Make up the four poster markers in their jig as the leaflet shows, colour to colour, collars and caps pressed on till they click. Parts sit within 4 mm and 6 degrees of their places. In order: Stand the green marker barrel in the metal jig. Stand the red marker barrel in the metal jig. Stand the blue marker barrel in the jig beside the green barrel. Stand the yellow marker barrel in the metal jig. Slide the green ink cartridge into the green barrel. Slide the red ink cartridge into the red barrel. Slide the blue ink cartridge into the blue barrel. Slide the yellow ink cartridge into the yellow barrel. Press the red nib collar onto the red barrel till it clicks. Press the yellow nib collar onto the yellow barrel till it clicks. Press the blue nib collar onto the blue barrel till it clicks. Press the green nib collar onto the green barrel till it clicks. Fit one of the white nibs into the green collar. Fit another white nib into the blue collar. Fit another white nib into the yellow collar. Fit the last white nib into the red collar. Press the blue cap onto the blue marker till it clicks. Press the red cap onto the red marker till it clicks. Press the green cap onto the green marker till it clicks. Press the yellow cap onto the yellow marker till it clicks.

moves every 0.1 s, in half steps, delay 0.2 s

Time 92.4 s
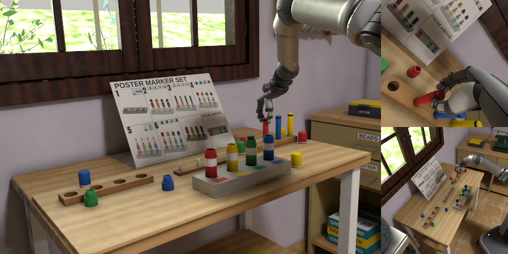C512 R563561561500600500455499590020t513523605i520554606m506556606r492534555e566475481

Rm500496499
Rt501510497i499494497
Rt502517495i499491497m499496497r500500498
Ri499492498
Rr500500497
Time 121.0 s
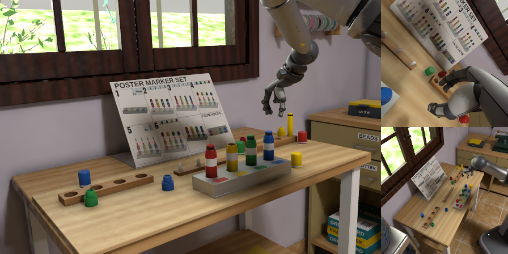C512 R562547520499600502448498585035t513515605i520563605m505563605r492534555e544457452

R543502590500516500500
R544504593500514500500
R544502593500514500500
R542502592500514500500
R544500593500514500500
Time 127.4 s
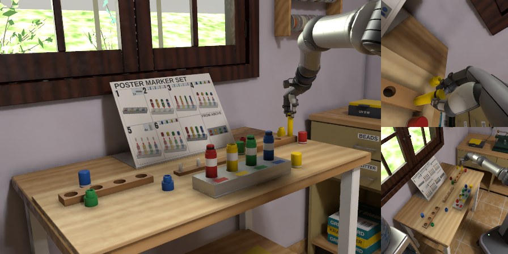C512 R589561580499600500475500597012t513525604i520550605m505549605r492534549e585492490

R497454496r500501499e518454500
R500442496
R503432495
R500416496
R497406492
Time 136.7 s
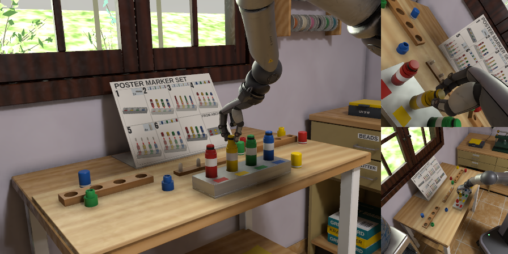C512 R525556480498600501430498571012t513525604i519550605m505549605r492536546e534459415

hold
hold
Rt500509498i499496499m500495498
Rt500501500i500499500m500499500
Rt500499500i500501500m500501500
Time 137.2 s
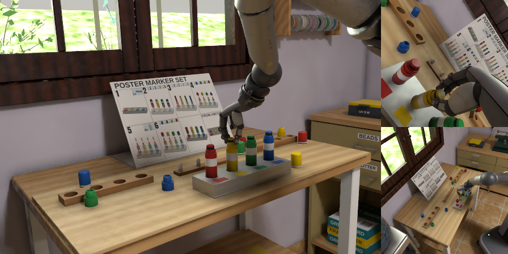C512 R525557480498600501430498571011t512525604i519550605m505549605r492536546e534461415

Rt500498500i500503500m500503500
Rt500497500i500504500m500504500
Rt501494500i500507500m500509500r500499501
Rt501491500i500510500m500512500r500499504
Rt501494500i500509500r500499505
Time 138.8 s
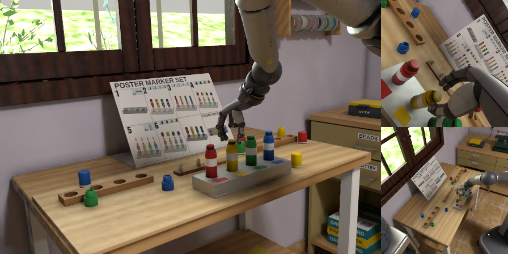C512 R525556480498600501430498571036t513515605i520563605m505564605r492534555e534459415

R519484580500510500500e508486574
R523500598500512500500e505502590
R525508603500514500500e505512595
R527512604500514500500e505520593
R528516602501514498500e508524592
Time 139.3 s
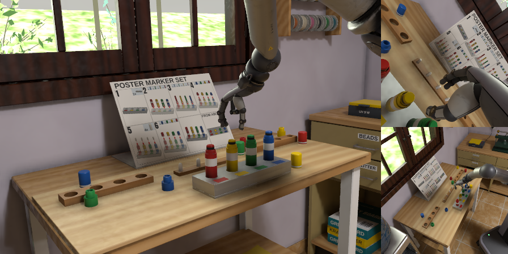C512 R527550492498600501433498574047t512510605i520569605m505569605r492534555e538454426

R528516602501514498500
R527516604501514498500
R525512603502514501500
R523510602502514501500
R524510605502514501500
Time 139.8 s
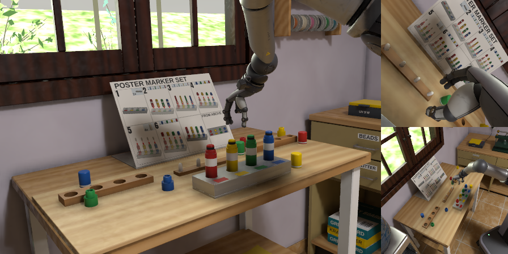C512 R533553516499600500441499581047t512509605i520569605m505569605r492534555e540458446

R523512607500514500500
R520512608500514500500
R521510606500514500500
R523508602501514498500
R523508598503512499500
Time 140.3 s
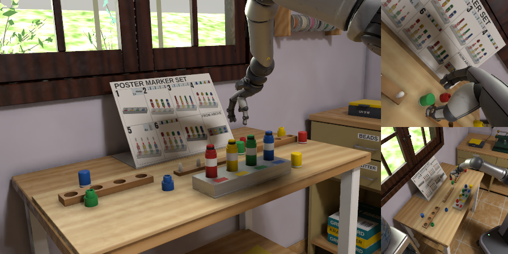C512 R537556539499600500450500586047t512509605i520569605m505569605r492534555e547466463

R523520593503512499500
R523534586502510501500
R519550567
R514558541e532584533
R509556521
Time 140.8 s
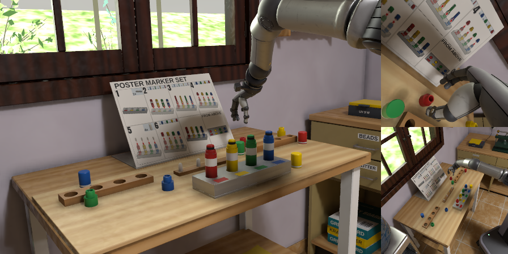C512 R541560561500600500458500591047t512509605i520569605m505569605r492534555e554481476

R506548505
R504536502
R503526499
hold
hold
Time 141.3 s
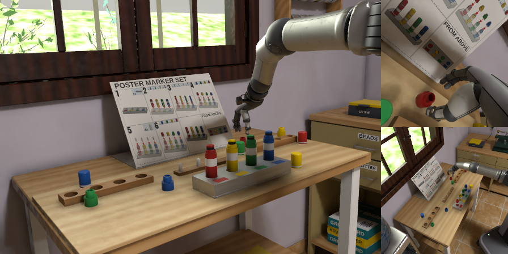C512 R544572567499600500459500591047t512509605i520569605m505569605r492534555e559494481

hold
hold
R499502497t500504500i500499500m500498500
R500506496t501509499i500496500m500496499r500500498
R502510496t500504500i500499500m500499500r500499500
R502512496t500499500r500500501
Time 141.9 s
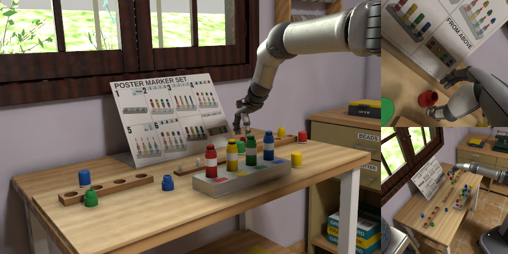C512 R544574567499600500459499591045t513511605i520569605m505569605r492534555e560496481

R502512496i500501500m500501500r500500501
R502512496
R499512497
R501512498t500499500
R501512498
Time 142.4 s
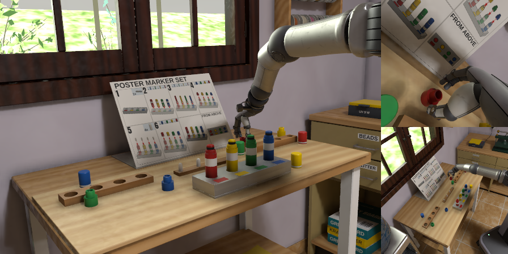C512 R544577567499600500459499591043t513512604i520568605m505568605r492534555e561498481

R502512496
R501512498
R501512498
R501512498
R500510496
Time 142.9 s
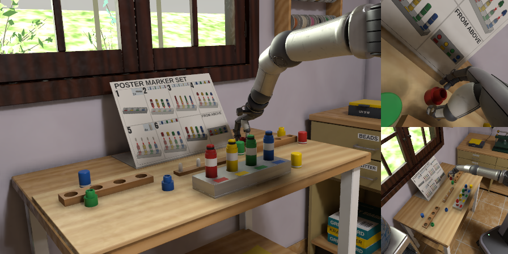C512 R544581567499600500459499591044t513511604i520568605m505568605r492534555e562501482

R500508496
hold
hold
hold
hold
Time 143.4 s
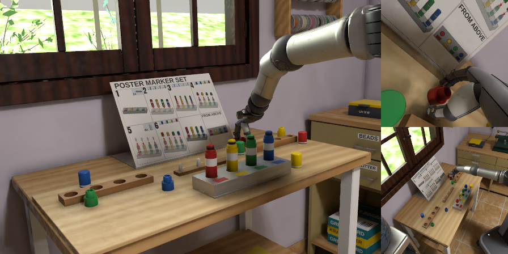C512 R544583567499600500459499591044t513511604i520568605m505568605r492534555e563503482

hold
hold
R500496496
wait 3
Rt500503500i500498500m500498500
Rt500505500i500495500m500495500
Rt500505500
Rt500505500i500495500m500495500
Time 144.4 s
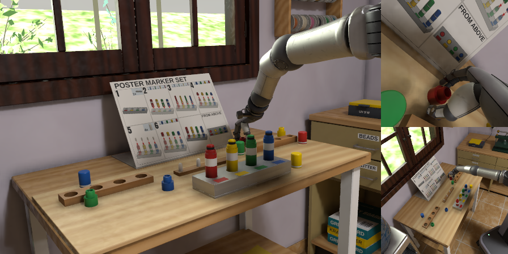C512 R544583567499600500459499591042t513512605i520567605m505567605r492534555e563503482

Rt500504500i500495500m500496500
Rt500504500i500495500m500496500
Rt500504500i500495500m500496500
Rt500504500i500495500m500496500
Rt500499500i500500499m500496500
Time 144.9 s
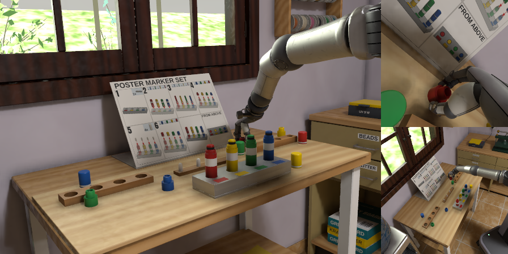C512 R544583567499600500459499591029t513518605i520559605m505560605r492534555e563503482

Rt500504499i500498499m500499499
Rt501516496i499493498m500495498r500500498
Rt503527491i499488497m500491496
Rt503529489i498486496m500488495r500500497
Rt503527490i498485496m500487495
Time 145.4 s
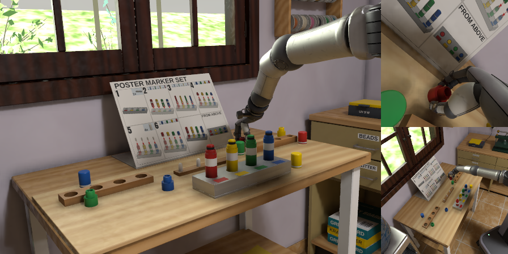C512 R544583567499600500459499591025t513520604i520558605m505558605r492534554e563503482

Rt502524492m500488496r500500498
R499494497t502518495i499488497m500491497r500500498
R499484497r500500498
R497472496r500500498
R498458495i498489497r500500498
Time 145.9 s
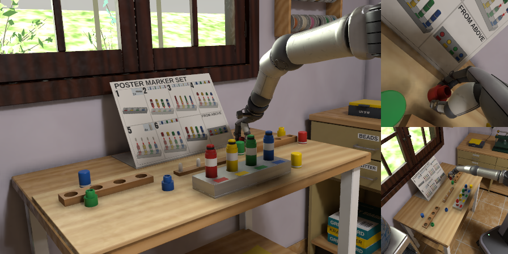C512 R544582567499600500459499591024t513521604i520558605m505557605r492534551e563503482

R500446496
R502430496r500501498
R502418496
R499408493e475440483
R498406483
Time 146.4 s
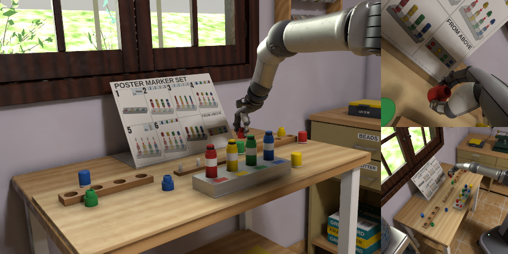C512 R543572567499600500459499591024t513521604i520558605m505557605r492535548e560494481

R488406467500498500500t502522493i498488497m500490497r500501499
R480416447500494500500t503525491i498486496m500489496
R474436428501490498500t503527490i498485495m499488495
R470456414499488497500
R470472407498486499500e472434442
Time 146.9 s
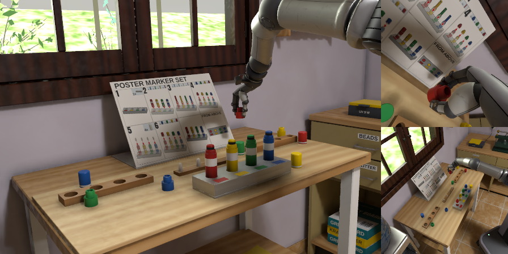C512 R541553561499600500457499590024t513521604i520558605m506557605r492536547e554478475

R469484405498486499500
R471488401500486500500
R469490400500486500500
R465490398498486499500t503525491i498486496m500489496
R464490400498486499500e478464434
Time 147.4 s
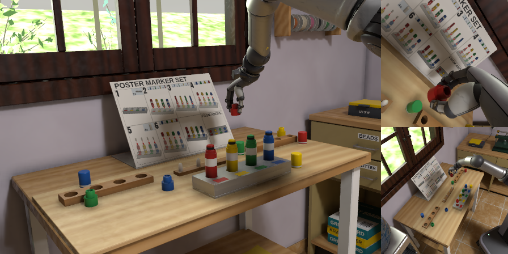C512 R535548541499600501448499585023t513521604i520557605m504557605r492536547e548463463

R463492402498486499500
R467494404500486500500t503523492i498487496m501490496
R465494403500486500500t502519494i498489497m501492497
R465494403500486500500
R463492402498486499500
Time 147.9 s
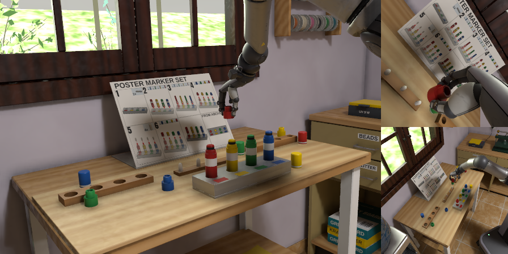C512 R527547520500600501439499580023t513521604i520558605m505557605r492536547e544454448

R466492401498486499500
R467492399500486500500
R469490400500486500500
R470490398499488502500
R471490401497488501500
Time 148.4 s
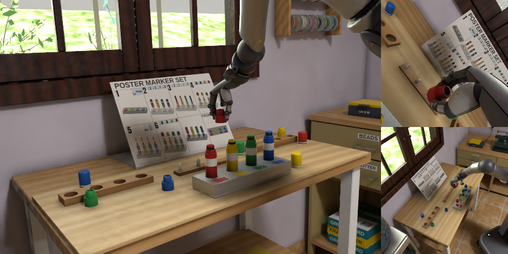C512 R520545498500600501431499573024t513521604i520558605m505557605r492536547e541450432

R472490406498488499500t502520494i498488497
R473492414500488500500t502519494i498489497
R474496421e513492441
R477504432500494500500e512492459
R482518448e503500477
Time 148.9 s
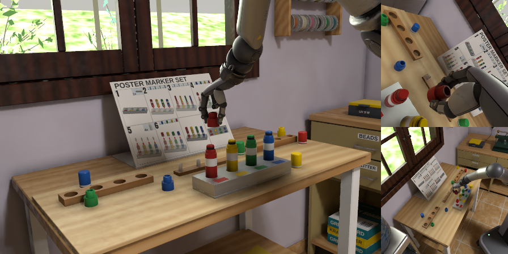C512 R513543478500600500425500566024t513521604i520558605m505557605r492536547e542448414

R489530465
R496536482
R499534493
R500528496t501519495
R501518498
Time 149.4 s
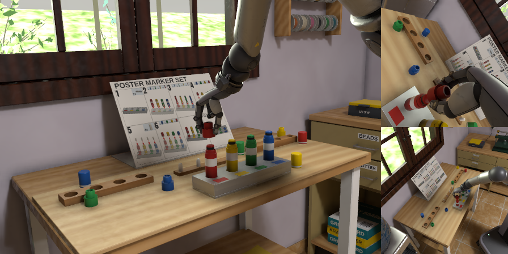C512 R510549469500600500424500565024t513521604i520558605m505557605r492536547e542450407

R501508498
R501502498
hold
hold
R504500497
R505504498501500503500
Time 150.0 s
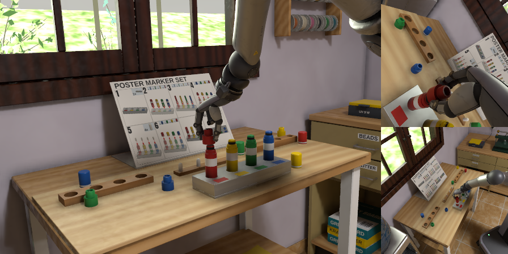C512 R510552469500600500424500565024t513521605i520558605m505557605r492536547e539454407

R507506499502500505500
R506508501
R503508499
R501510498
R502510496
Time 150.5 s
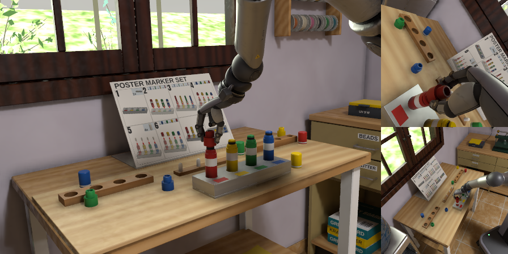C512 R511553470498600501424498565024t513521605i520558605m505557605r492536547e538456406

R502510496
R501508498
R500508500
R502506501
R503504499
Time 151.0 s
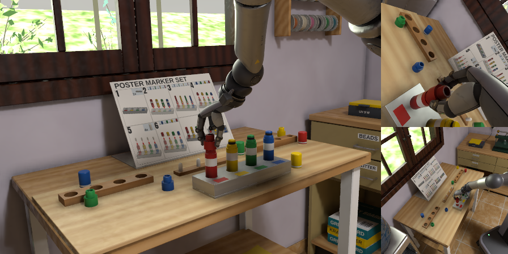C512 R511556469497600501424498565024t513521605i520558605m505557605r492536547e536459405

R501504498
R501504498
R501504498
R501504498
R502504496
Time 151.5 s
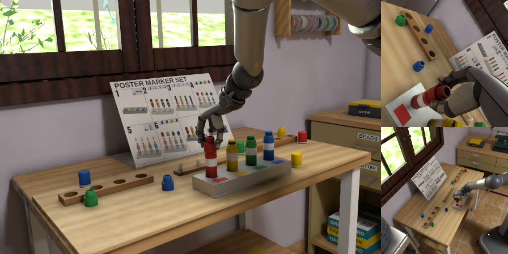C512 R511557470497600501424498565024t513521605i520558605m505557605r492536547e535460405

R502504496
R502504496
R501504498
R501504498t501522493i499488497m500491497
R501498498t501525491i499486496m499490496
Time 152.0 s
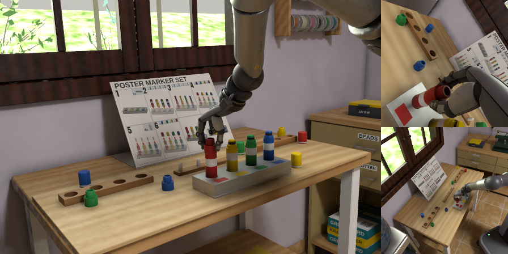C512 R511558469497600501424497565024t513521605i520558605m505557605r492536547e535461405

R501498498t502527490i498485496m499489496
hold
Ri498485495m500488495
hold
hold
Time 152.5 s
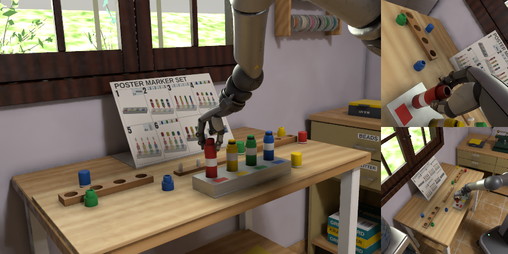C512 R511558469497600501424498565023t512522604i520558606m504557605r492536547e535461405

Rt503525491i498486496m500489496
Rt503518494i498490497m500492497
R501502498
R501506498i498489497
R501510498
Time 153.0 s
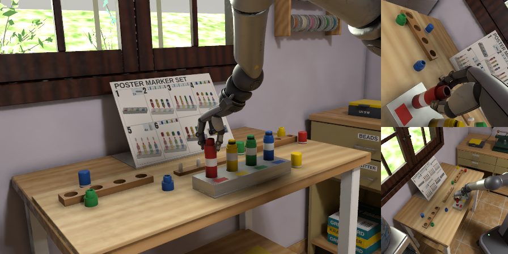C512 R511558469497600501424498565023t512521604i520558605m505557605r492536547e535461405

R501512498t502521493i498488496
Rt503524492i498487496m500490497
R501508498t503526491i498485496m500489496
hold
R501510498
Rt503527490i498485495
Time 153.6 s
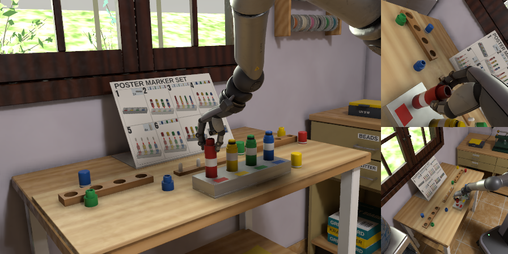C512 R511559470497600501424497565023t512521604i520557605m504557604r492536547e534462405

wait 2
R500502500500500500500
R500504500
R501508498499500497500
hold
R502506496
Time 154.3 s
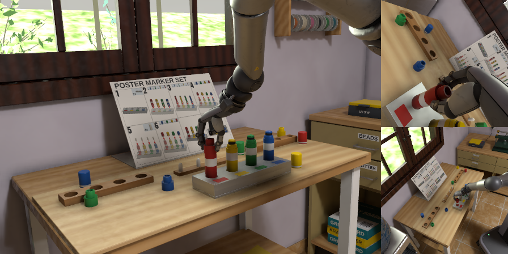C512 R511558470496600501424497565023t512521604i520557605m504557604r492536547e534462405

R502504496
hold
R502502496
R501500498t505526490
hold
R501498498
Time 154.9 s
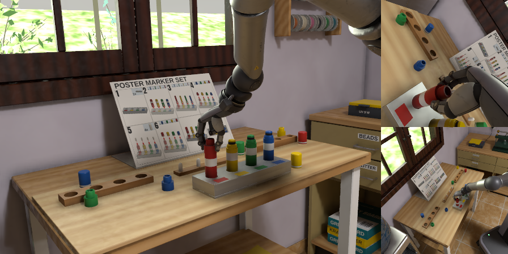C512 R511558469497600501424498565023t512521604i520557605m504557604r492536547e534462405

hold
Rt503525491
R501500498t502518495i498488497m500493498
hold
hold
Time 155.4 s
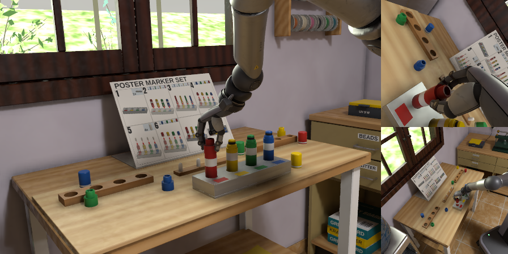C512 R511558469498600501424498565023t513521604i520558605m504556605r492536547e535462405

hold
R501498498
R501496498t502520494
Rt502521493m501493497
R501494498t501519495
R501492498
R501492498
R501492498
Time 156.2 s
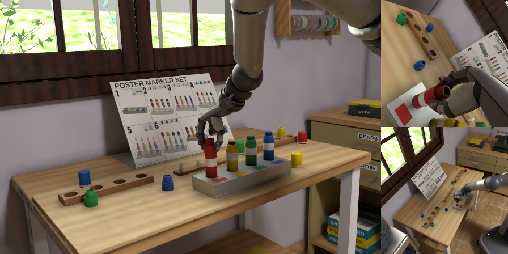C512 R511558470498600500424498565024t513521604i520558605m505557605r492536547e535461405

hold
hold
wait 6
R503500499
R504500497
R504502497
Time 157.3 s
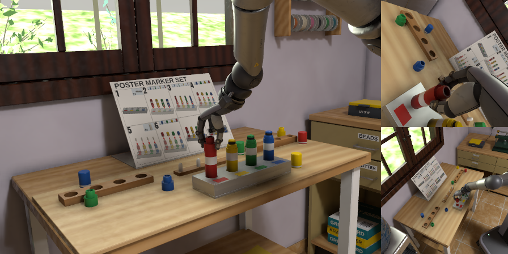C512 R511557470498600500424498565024t513520605i520557605m505557605r492536547e535460405

hold
R501502498
hold
hold
R503500499
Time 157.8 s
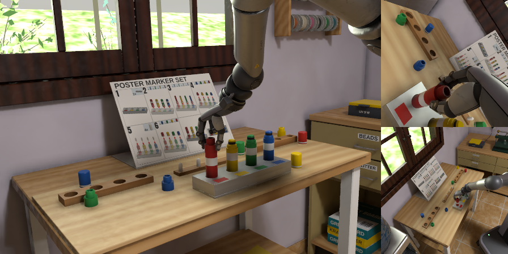C512 R511558469498600501424498565024t513520605i520557605m505557605r492536547e535461405

hold
hold
R501498498
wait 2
Rt501513497i499493498m500496499
Rt500503500i500498500m500499500
Rt500499500i500501500m500501500
Rt500498500i500502500m500503500
